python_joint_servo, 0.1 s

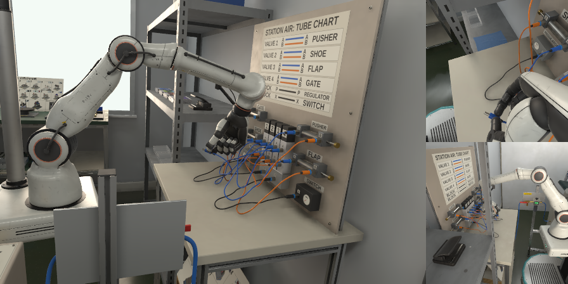R joints 15 31 75 -15 108 -82, 568 -56 1003, -64 1 -77, 61 61 -50, 0, tips 25 53 155, 26 78 157, 9 64 89, -15 62 79, -31 60 72. Torso joints 463. Base. Camera 74 -988 1311, 46 85 -24, 88 -46 8
arm.servo_j([0.258, 0.535, 1.312, -0.264, 1.879, -1.423])
arm.gripper.move(0.000)
arm.move_thumb(0.025, 0.053, 0.155)
arm.move_index(0.026, 0.078, 0.157)
arm.move_middle(0.009, 0.064, 0.089)
arm.move_ring(-0.015, 0.062, 0.079)
arm.move_little(-0.031, 0.060, 0.072)
torso.move(0.463)
base.move(0.000, 0.000, 0.000)

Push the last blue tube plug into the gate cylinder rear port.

arm.servo_j([0.236, 0.528, 1.257, -0.288, 1.857, -1.140])
arm.move_thumb(0.027, 0.069, 0.147)
arm.move_index(0.029, 0.063, 0.148)
arm.move_little(-0.031, 0.060, 0.073)
